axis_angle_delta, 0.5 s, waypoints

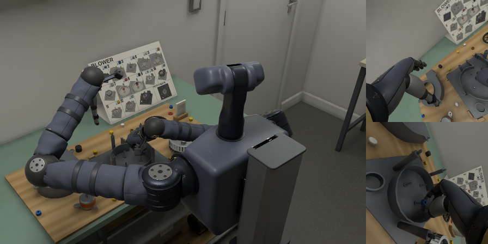R 508 21 66, 14 -31 -94, 91 41 0, 5, tips 16 32 124, 16 61 126, 6 44 65, -10 42 58, -21 41 53. L 548 198 295, 0 0 -100, -100 0 0, 96, tips 15 12 123, 21 -106 124, 4 -106 125, -13 -107 122, -28 -104 102. Base. Camera -538 649 1050, 64 -52 -57, -62 -79 2

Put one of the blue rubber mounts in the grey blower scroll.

right position: 0.2 -0.3 -0.9; rotation: 0.51 0.54 0.67 0.1; gripper: 0.0; thumb: 0.1 0.4 -0.1; index: 0.1 -0.5 -0.1; middle: 0.0 0.0 0.1; ring: 0.0 0.0 0.1; little: 0.1 0.0 0.1
left position: 0.0 0.0 0.0
